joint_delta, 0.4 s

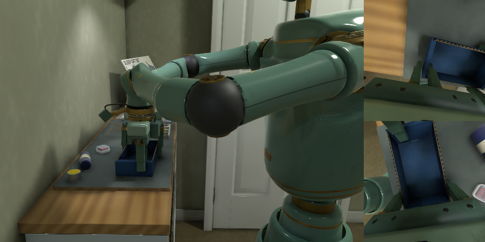R joints 91 22 -92 87 -111 74 -46, 532 -4 27, 1 39 -92, 100 -3 0, 95. L joints 89 31 -84 96 115 -111 99, 516 128 45, 0 0 -100, -3 -100 0, 16. Torso joints 254. Base. Camera 424 818 349, -1 -96 -26, -100 1 1

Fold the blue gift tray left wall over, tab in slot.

R499500495497497502496494 L504494495498502494508495 B500500500
